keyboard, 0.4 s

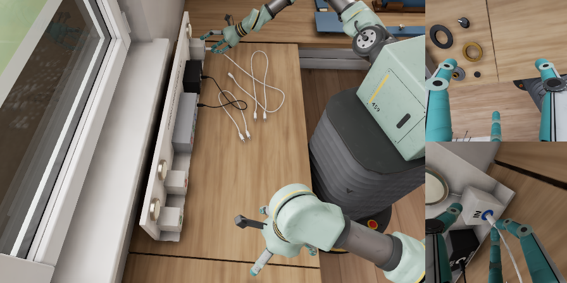R -35 921 1062, -77 63 6, 63 78 -5, 44, tips 0 -73 147, 8 3 146, -9 3 146. L 120 699 136, 0 100 0, -29 0 96, 142, tips 0 82 147, 71 -41 147, -71 -41 147. Base. Camera 1690, -4 86 51, 100 4 0

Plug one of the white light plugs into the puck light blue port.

R> a6 s1
